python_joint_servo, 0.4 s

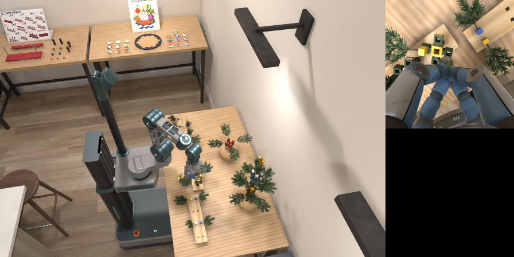R joints -13 57 -14 127 1 67 124, 400 -138 170, 0 -1 -100, -98 -19 0, 8, tips 0 -13 159, 7 0 158, 0 15 158, -13 0 158. Torso joints 594. Base. Camera 303 -984 1665, 7 63 -77, 99 -12 -1
arm.servo_j([-0.225, 0.989, -0.240, 2.210, 0.017, 1.171, 2.172])
arm.gripper.move(0.008)
arm.move_thumb(0.000, -0.013, 0.159)
arm.move_index(0.007, 0.000, 0.158)
arm.move_middle(0.000, 0.015, 0.158)
arm.move_ring(-0.013, 0.000, 0.158)
torso.move(0.594)
base.move(0.000, 0.000, 0.000)

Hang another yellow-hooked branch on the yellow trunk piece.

arm.servo_j([-0.293, 1.012, -0.213, 2.278, -0.006, 1.075, 2.412])
arm.gripper.move(0.000)
arm.move_thumb(0.000, -0.004, 0.157)
arm.move_index(0.003, 0.000, 0.157)
arm.move_middle(0.000, 0.006, 0.157)
arm.move_ring(-0.005, 0.000, 0.157)
